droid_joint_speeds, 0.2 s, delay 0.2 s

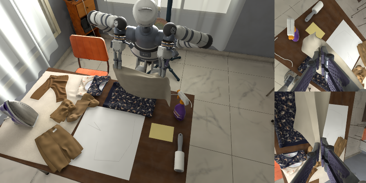R joints 162 19 78 84 -68 -88 152, 466 -67 346, 46 -1 -89, 89 0 46, 2. L joints 151 41 94 93 -81 -101 -82, 467 197 347, 47 1 -88, 63 -71 32, 3. Torso joints 382. Camera 1167 271 1064, -59 -19 -78, -27 96 -3

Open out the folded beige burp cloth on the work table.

[0.00, -0.01, 0.00, 0.00, -0.01, 0.02, 0.01, 1.00, 0.01, 0.03, -0.01, 0.04, -0.04, 0.02, 0.00, 1.00, 0.000]
